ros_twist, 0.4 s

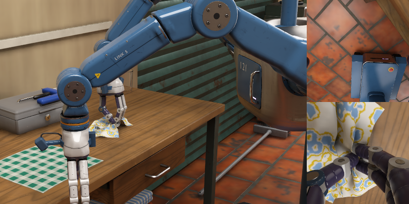R 496 -339 32, -10 7 -99, -81 57 12, 0, tips 0 -7 146, 12 4 148, -12 3 147. L 660 225 70, 0 0 -100, 0 -100 0, 126, tips 0 75 145, 12 -74 147, -12 -74 147. Camera 717 1200 567, -21 -93 -29, -98 22 1

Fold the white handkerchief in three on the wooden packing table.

right_twist: {linear: {x: 0.043, y: -0.032, z: 0.025}, angular: {x: 0.25, y: 0.35, z: 0.01}}
right_gripper: {position: 0.000}
right_thumb: {thumb_x: 0.000, thumb_y: 0.000, thumb_z: 0.000}
right_index: {index_x: 0.000, index_y: 0.000, index_z: 0.000}
right_middle: {middle_x: 0.000, middle_y: 0.000, middle_z: 0.000}
left_twist: {linear: {x: 0.000, y: 0.000, z: 0.000}, angular: {x: 0.00, y: 0.00, z: 0.00}}
left_gripper: {position: 0.126}
left_thumb: {thumb_x: 0.000, thumb_y: 0.000, thumb_z: 0.000}
left_index: {index_x: 0.000, index_y: 0.000, index_z: 0.000}
left_middle: {middle_x: 0.000, middle_y: 0.000, middle_z: 0.000}
